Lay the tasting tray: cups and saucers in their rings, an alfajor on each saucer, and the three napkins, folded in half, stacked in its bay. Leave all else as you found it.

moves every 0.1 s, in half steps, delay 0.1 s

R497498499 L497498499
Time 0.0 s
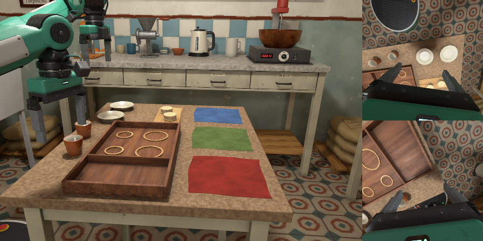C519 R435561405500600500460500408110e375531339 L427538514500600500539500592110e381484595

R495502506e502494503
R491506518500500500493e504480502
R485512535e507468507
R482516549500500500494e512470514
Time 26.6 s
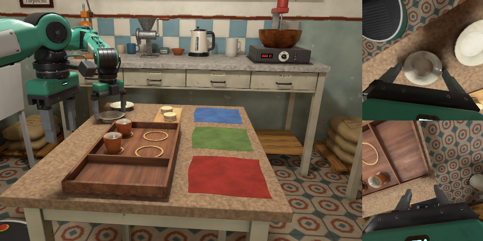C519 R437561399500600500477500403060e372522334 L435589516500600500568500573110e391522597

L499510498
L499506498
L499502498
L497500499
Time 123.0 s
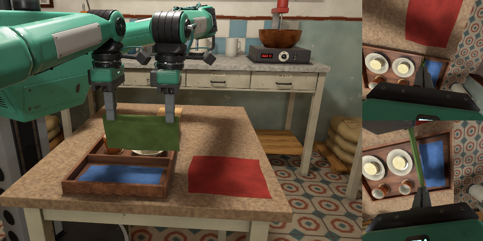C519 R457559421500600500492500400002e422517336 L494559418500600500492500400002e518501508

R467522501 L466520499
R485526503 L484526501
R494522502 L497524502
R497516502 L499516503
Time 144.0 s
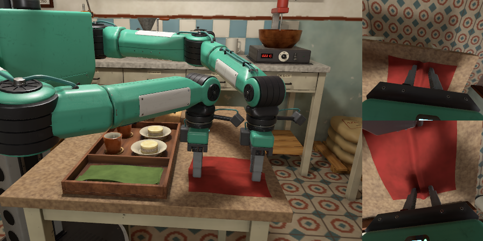C519 R514593415500600500488500401032e442534356 L550593411500600500488500401032e517522497

hold
R498502501
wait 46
R498502501500500500496 L498502501500500500496
hold
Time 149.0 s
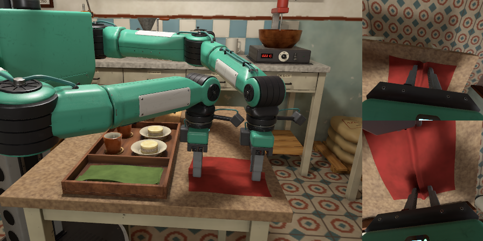C519 R514593415500600500488500401028e442534356 L550593411500600500488500401028e517522497

hold
R498502501500500500497
hold
hold
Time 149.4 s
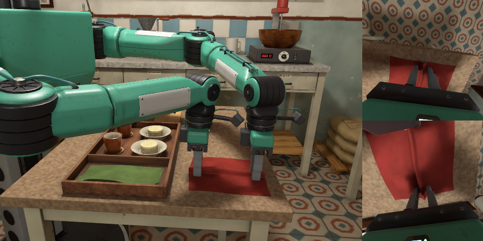C519 R514593415500600500488500401022e442534356 L550593411500600500488500401024e517522497

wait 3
R498502501500500500505
hold
hold
R497502499500500500497
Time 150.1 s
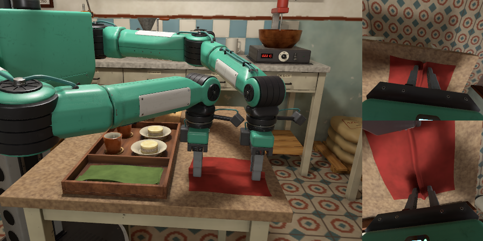C519 R514593415500600500488500401026e442534356 L550593411500600500488500401024e517522497

hold
hold
R498502501
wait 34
R498502501500500500497 L498502501500500500496
R498502501500500500497
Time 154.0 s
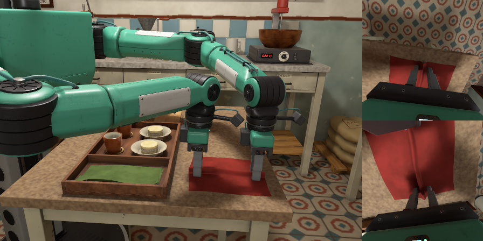C519 R514593415500600500488500401024e442534356 L550593411500600500488500401024e517522497

R498502501500500500497
hold
hold
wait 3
R498502501500500500505
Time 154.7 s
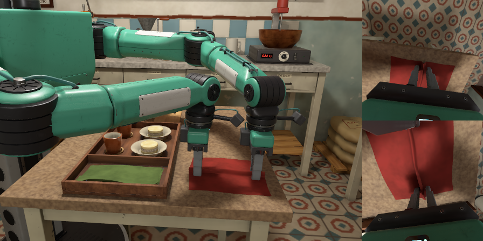C519 R514593415500600500488500401018e442534356 L550593411500600500488500401020e517522497

hold
hold
R497502499500500500497
hold
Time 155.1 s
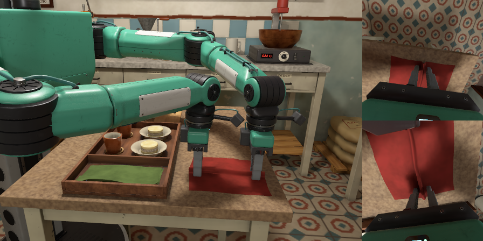C519 R514593415500600500488500401021e442534356 L550593411500600500488500401020e517522497

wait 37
R498502501500500500496 L498502501500500500496
hold
hold
L497502502500500500497
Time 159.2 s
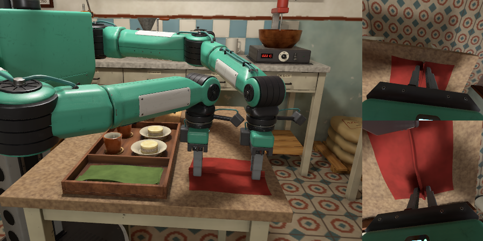C519 R514593415500600500488500401020e442534356 L550593411500600500488500401017e517522497

hold
hold
R498502501500500500496 L498502501500500500497
hold
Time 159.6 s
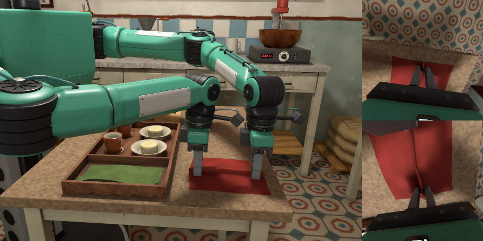C519 R514593415500600500488500401016e442534356 L550593411500600500488500401014e517522498

R497502499500500500497 L498502501500500500497
hold
R498502501500500500497 L498502501500500500497
hold
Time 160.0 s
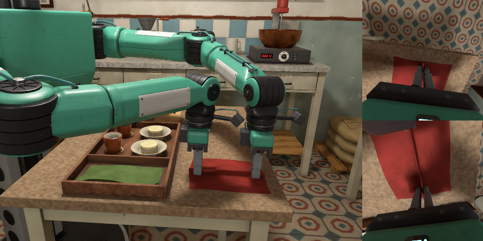C519 R514593415500600500488500401008e442534356 L550593411500600500488500401006e517522498

hold
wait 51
R497494502 L496494501
R497482502 L496484501
R497468499 L498468501
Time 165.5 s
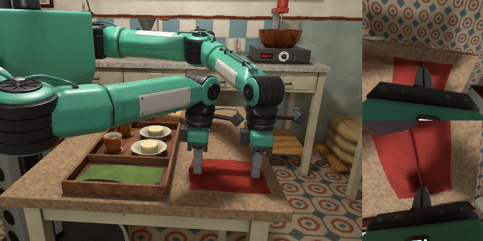C519 R514592415500600500488500401002e442534356 L550592411500600500488500401002e517522498

R496458501 L498456501
R497450499 L498450501
R498446501 L497448502501500502500e497474495
R498444501 L498446501
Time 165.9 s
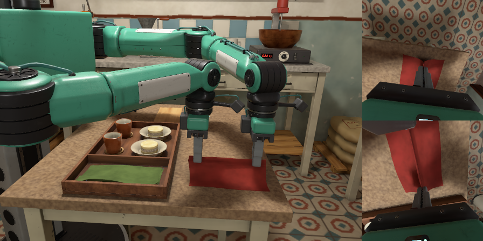C519 R514583415500600500488500401002e442530355 L550583411500600500488500401002e518518498

R496444501 L500444500
R496444501501500502500 L498444501
R497446499 L497446502
R497446499 L498444501
